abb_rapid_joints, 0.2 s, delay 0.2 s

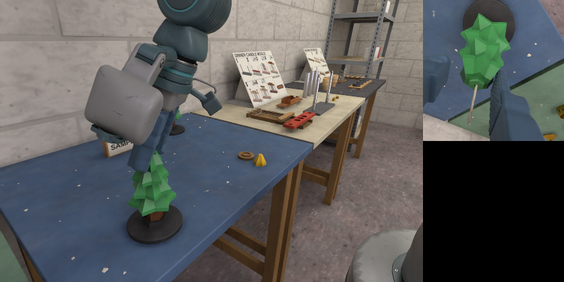R joints -36 5 121 10 34 -14, 415 310 943, 24 29 -93, -68 73 6, 53. Torso joints 30. Camera 66 435 1125, 73 -56 -38, -61 -79 1
MoveAbsJ [-36.2,4.6,120.6,10.0,33.6,-13.5], vmax, fine, tool0;
g_MoveTo 52.8;
Set_torso [30.2];

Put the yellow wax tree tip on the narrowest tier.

MoveAbsJ [-36.8,1.7,121.2,9.0,35.8,-12.0], vmax, fine, tool0;
